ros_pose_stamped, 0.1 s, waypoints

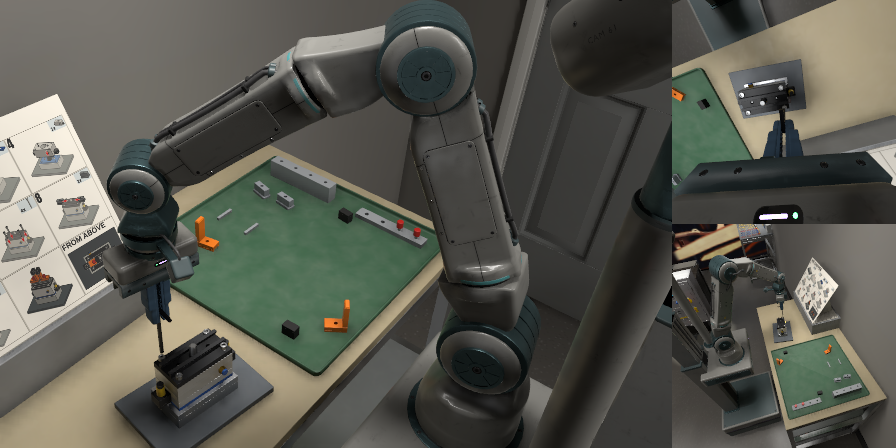R 451 204 207, 0 0 -100, 24 97 0, 4. Base. Camera -101 662 922, 41 -67 -62, -81 -58 8
pose: {position: {x: 0.4507, y: 0.2040, z: 0.2068}, orientation: {x: 0.119, y: 0.993, z: -0.002, w: 0.001}}
gripper: {position: 0.0043}
base: {forward: 0.0000, left: 0.0000, turn_left: 0.000}

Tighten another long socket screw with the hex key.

pose: {position: {x: 0.4499, y: 0.2037, z: 0.2017}, orientation: {x: -0.215, y: 0.977, z: -0.001, w: 0.000}}
gripper: {position: 0.0001}
base: {forward: 0.0001, left: 0.0001, turn_left: 0.001}
